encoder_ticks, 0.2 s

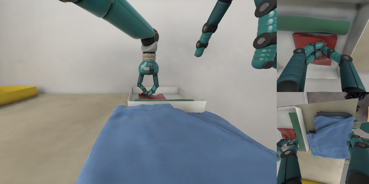R joints 114 72 -54 135 104 -100 -89, 378 -152 204, 18 -1 -98, -98 -1 -18, 126, tips 0 -75 146, 12 74 147, -12 74 146. L joints 127 13 -113 34 124 -73 -48, 652 -45 59, 10 0 -100, -1 100 0, 0, tips 0 6 143, 12 -7 145, -12 -7 145. Torso joints 384. Base. Head 0 14. Camera 189 0 178, 97 0 -25, 0 -100 0
3341,2867,1433,3585,3233,915,1033,126,0,-75,146,12,74,147,-12,74,146,3497,2196,768,2432,3458,1217,1504,0,0,6,143,12,-7,145,-12,-7,145,384,0,0,2048,2049,2211

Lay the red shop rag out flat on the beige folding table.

3344,2867,1435,3584,3235,913,1034,126,0,-76,145,12,74,147,-12,74,146,3527,2192,733,2438,3492,1226,1508,0,0,-1,140,12,-1,142,-12,-1,143,383,0,0,2048,2049,2211
